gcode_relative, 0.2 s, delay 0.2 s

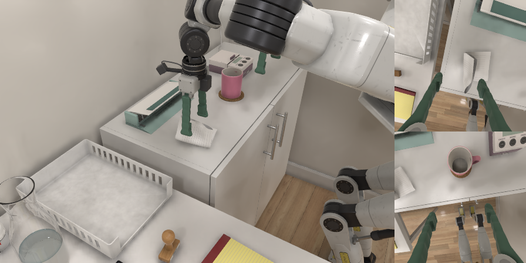R 511 46 983, 0 0 -100, 0 -100 0, 124. L 597 373 906, -1 0 -100, 10 -100 0, 92. Camera 170 1057 1469, 42 -68 -60, -85 -52 0

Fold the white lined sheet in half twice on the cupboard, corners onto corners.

T1 G91 G1 X0.0 Y-0.1 Z0.0
T2 G91 G1 X1.7 Y-0.8 Z-0.3 A0.0 B0.0 C0.6 S113.8
